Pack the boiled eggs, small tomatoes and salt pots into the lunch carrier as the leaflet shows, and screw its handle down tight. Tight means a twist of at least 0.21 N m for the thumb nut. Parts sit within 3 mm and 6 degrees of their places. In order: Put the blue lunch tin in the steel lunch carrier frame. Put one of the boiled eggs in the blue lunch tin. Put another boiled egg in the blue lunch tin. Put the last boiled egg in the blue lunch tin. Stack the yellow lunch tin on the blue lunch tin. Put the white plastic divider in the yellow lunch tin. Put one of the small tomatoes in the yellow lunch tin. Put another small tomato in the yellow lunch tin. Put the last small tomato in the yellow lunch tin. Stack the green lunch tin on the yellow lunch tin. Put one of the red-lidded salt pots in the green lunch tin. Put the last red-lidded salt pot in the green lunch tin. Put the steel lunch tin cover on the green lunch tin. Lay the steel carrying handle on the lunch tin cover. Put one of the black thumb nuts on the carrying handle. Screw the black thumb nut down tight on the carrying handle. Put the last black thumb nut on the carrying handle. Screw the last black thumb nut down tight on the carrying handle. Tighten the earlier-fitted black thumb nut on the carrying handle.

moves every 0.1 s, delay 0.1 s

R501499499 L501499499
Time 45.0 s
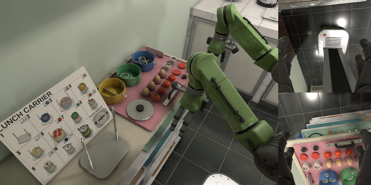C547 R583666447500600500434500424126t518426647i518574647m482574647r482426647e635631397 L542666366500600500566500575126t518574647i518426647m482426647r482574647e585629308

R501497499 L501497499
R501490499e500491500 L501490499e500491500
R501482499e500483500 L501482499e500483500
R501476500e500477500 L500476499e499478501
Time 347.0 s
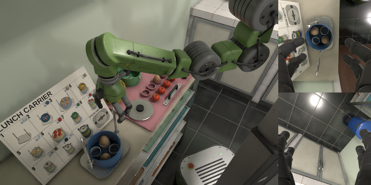C547 R684670521499600500400499505126t518426647i518574647m482574647r482426647e672625447 L474646361500600506574504433075t518545647i518454647m482454647r482546647e544607379

L510501499498518499500e505503502
L510503498499518499500e506504502
L511504498499518499500e508502502
L511505497499519500500e509505502
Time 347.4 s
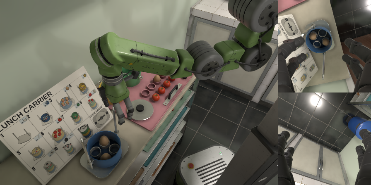C547 R683670521499600500400499505126t518426647i518574647m482574647r482426647e672626447 L478647361502600504555502416075t518545647i518454647m482454647r482546647e546607380

L511505498499519501500
L510507498499518500500
L509509498499517500500
L510517499499513500500
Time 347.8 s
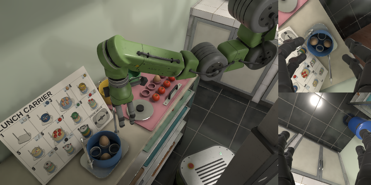C547 R684670521499600500400499505126t518426647i518574647m482574647r482426647e672626447 L482649360502600502531501405075t518545647i518454647m482454647r482546647e550609381

L511527499500508500500
L508541499
L504551499500501500500
L502555499
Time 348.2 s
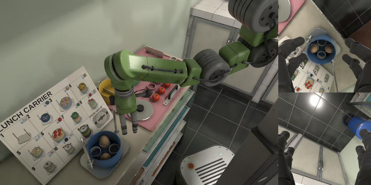C547 R684670521499600500400499505126t518426647i518574647m482574647r482426647e672626447 L485663360503600501521501402075t518545647i518454647m482454647r482546647e554617382

L501555499
L501550499
L501543499499499502500
L501531500499500503500
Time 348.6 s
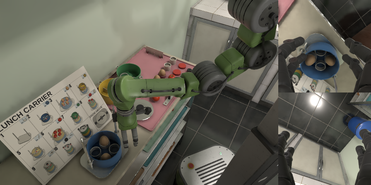C547 R683670521499600500400499505126t518426647i518574647m482574647r482426647e672626447 L485684360503600501520501402075t518545647i518454647m482454647r482546647e556629382

L501522500499500503500
L500511499
L500504499
hold
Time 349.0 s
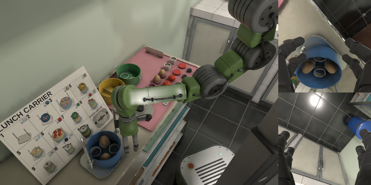C547 R684670521499600500400499505126t518426647i518574647m482574647r482426647e672626447 L485693360500600500520500402075t518545647i518454647m482454647r482546647e558634383

hold
hold
L501485500501500499500
L501470500
Re500499500 L500458499501500499500e493491498
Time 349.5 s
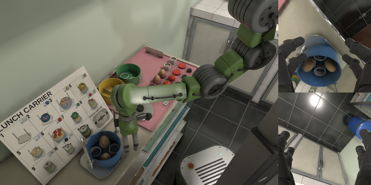C547 R683670521499600500400499505126t518426647i518574647m482574647r482426647e672626447 L485689360501600501520500402075t518545647i518454647m482454647r482546647e558633383

L501454498
L501452498500500499500
L501454499
L500454499
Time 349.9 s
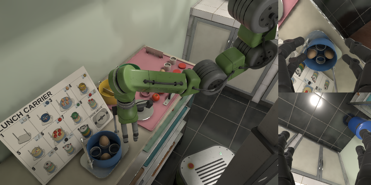C547 R683670521499600500400499505126t518426647i518574647m482574647r482426647e672626447 L486670360501600500520500402075t518545647i518454647m482454647r482546647e556628382

L500456499t500498500i500502500m500503500r500497500
L497462500500497499500t500492500i500508500m500508500r500492500
L493471501500494500500t500489500i500511500m500512500r500488500
L491482501500489500500t500489500i500512500m500512500r500488500
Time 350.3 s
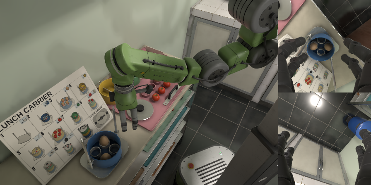C547 R684670521499600500400499505126t518426647i518574647m482574647r482426647e672626447 L485654360502600500523500403067t518541647i518458647m482459647r482541647e553617382

L492490500501485499500t500488500i500512500m500512500r500488500
L492496500501482499500t500497499i500504499m500504499r500496499
L492497501501481499500t500493498i500510498m500510498r500490498
L491498501501481499500t500498500i500504500m500503500r500497500
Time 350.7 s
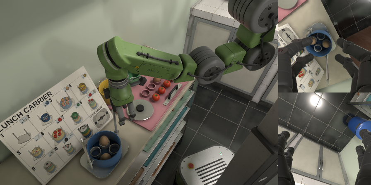C547 R683670521499600500400499505126t518426647i518574647m482574647r482426647e672626447 L481650360502600501544500410045t518530647i518469647m482470646r482530646e549613381

L491498501501482499500t500495500i500505500m500504500r500496500
L490500501501482499500t500500501i500500501m500499501r500501501
L490501501501482499500
L491502501501481499500
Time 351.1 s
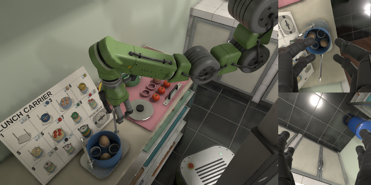C547 R684670521499600500400499505126t518426647i518574647m482574647r482426647e672626447 L476650361504600504566500425037t518526647i518474646m482474646r482526646e545612379

L492503501501481499500i500499500
L491505501502482500500
Re500499500 L490509501502482500500e492506497
L489518501501482500500
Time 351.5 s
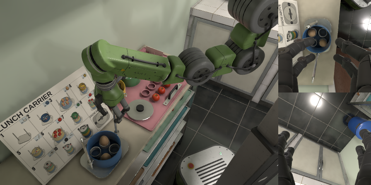C547 R683670521499600500400499505126t518426647i518574647m482574647r482426647e672626447 L472652362504600507584500445038t518527647i518473647m482473646r482527647e540613378

Re500499500 L488526501501482500500e492515498
L488530501502481500500
L489531502502481500500
L491532502502481501500
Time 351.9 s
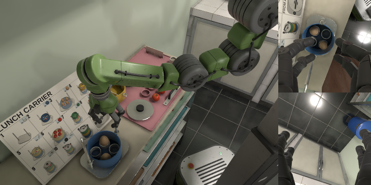C547 R683670521499600500400499505126t518426647i518574647m482574647r482426647e672625447 L467663362503599510595500469039t518527647i518473647m482473646r482527647e537618377

Re500499500 L492532502501482501500e499520500
L491532501501482501500
L489533501502482501500
L489533501502481501500
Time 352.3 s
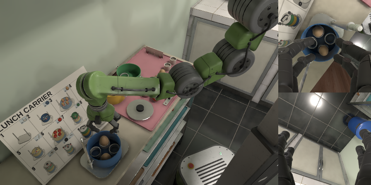C547 R683670521499600500400499505126t518426647i518574647m482574647r482426647e672625447 L462676363501599512600500495039t518527647i518473647m482473646r482527647e535626377

L490532501501482501500
L492533501501485502500
L495532501501488502500
L498527500
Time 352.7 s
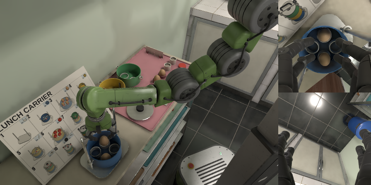C547 R683670521499600500400499505126t518426647i518574647m482574647r482426647e672625447 L458691364498599514598500519039t518527647i518473647m482473646r482527647e533632376

L500520498500498501500
L502512498
hold
hold
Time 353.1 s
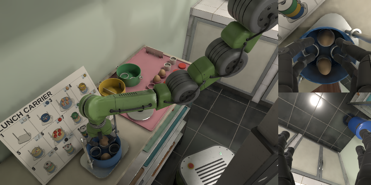C547 R683670521499600500400499505126t518426647i518574647m482574647r482426647e672625447 L457698364497599515597500523039t518527647i518473647m482473646r482527647e533634376

hold
L502505499501499501500
L503513498
L503517499501499500500
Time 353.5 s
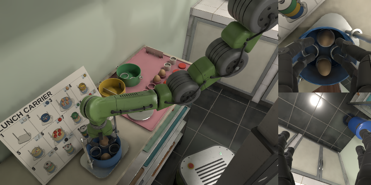C547 R683670521499600500400499505126t518426647i518574647m482574647r482426647e672625447 L458700364496599515597501523039t518527647i518473647m482473646r482527647e534635376

L502516499
L502512500
L501508500
L501503500
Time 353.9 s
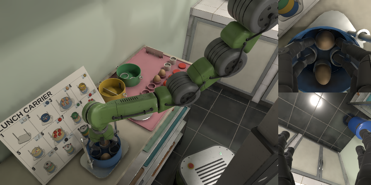C547 R683670521499600500400499505126t518426647i518574647m482574647r482426647e672625447 L458706364496599516597500524039t518527647i518473647m482473646r482527647e534636376

hold
hold
Lt500498500i500502500m500502500r500498500
Lt500493498i500510498m500509498r500490498
Lt500498500i500503500m500502500r500497500
